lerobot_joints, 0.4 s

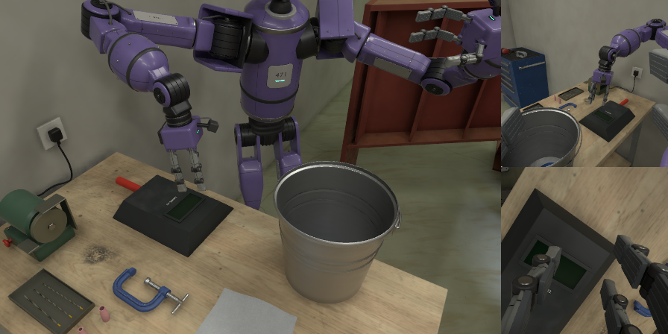R joints 114 107 -109 124 -82 62 -33, 433 -350 191, 15 10 -98, 92 -37 10, 53. L joints 60 60 6 85 -41 87 -31, 523 199 535, -3 -100 -8, -97 1 23, 128. Torso joints 519. Camera 1252 -380 833, -78 18 -60, 23 97 -1
{"right_j1.pos": 114.3, "right_j2.pos": 107.2, "right_j3.pos": -109.3, "right_j4.pos": 123.7, "right_j5.pos": -81.6, "right_j6.pos": 62.0, "right_j7.pos": -33.0, "right_grip.pos": 42, "left_j1.pos": 60.1, "left_j2.pos": 60.1, "left_j3.pos": 5.8, "left_j4.pos": 85.2, "left_j5.pos": -41.0, "left_j6.pos": 86.8, "left_j7.pos": -30.7, "left_grip.pos": 100, "t1.pos": 519.0}

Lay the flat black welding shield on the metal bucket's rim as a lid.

{"right_j1.pos": 94.3, "right_j2.pos": 118.2, "right_j3.pos": -103.6, "right_j4.pos": 122.3, "right_j5.pos": -79.4, "right_j6.pos": 56.0, "right_j7.pos": -39.8, "right_grip.pos": 42, "left_j1.pos": 60.1, "left_j2.pos": 60.0, "left_j3.pos": 5.8, "left_j4.pos": 85.2, "left_j5.pos": -41.0, "left_j6.pos": 86.8, "left_j7.pos": -30.7, "left_grip.pos": 100, "t1.pos": 519.1}
